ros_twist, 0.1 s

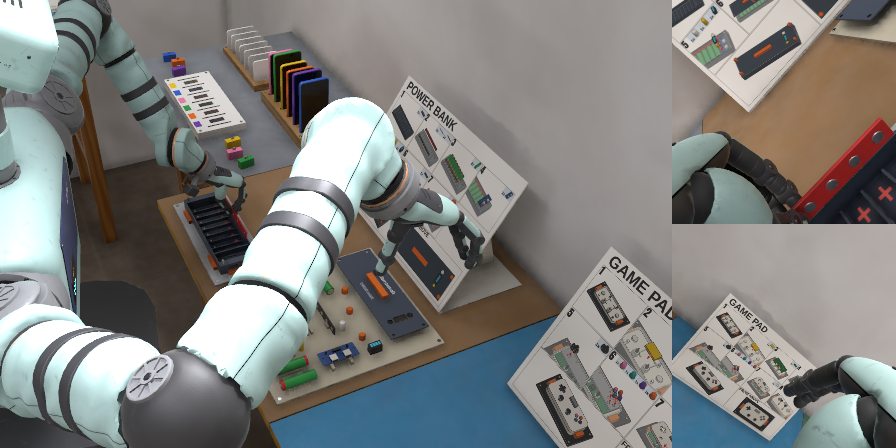R 478 -222 489, 0 0 -100, 100 0 0, 81, tips 13 -10 103, 18 89 104, 3 89 105. L 336 479 45, 1 0 -100, -98 -21 -1, 0, tips 13 -35 104, 18 -44 105, 3 -45 105. Base. Camera 217 -818 1064, 20 75 -63, 97 -24 2

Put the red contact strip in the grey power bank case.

right_twist: {linear: {x: 0.000, y: 0.000, z: 0.000}, angular: {x: 0.00, y: 0.00, z: 0.00}}
right_gripper: {position: 0.081}
right_thumb: {thumb_x: 0.000, thumb_y: 0.000, thumb_z: 0.000}
right_index: {index_x: 0.000, index_y: 0.000, index_z: 0.000}
right_middle: {middle_x: 0.000, middle_y: 0.000, middle_z: 0.000}
left_twist: {linear: {x: -0.008, y: 0.000, z: -0.020}, angular: {x: 0.03, y: -0.21, z: -0.01}}
left_gripper: {position: 0.000}
left_thumb: {thumb_x: 0.000, thumb_y: 0.000, thumb_z: 0.000}
left_index: {index_x: 0.000, index_y: 0.000, index_z: 0.000}
left_middle: {middle_x: 0.000, middle_y: 0.000, middle_z: 0.000}
cmd_vel: {linear: {x: 0.000, y: 0.000}, angular: {z: 0.00}}
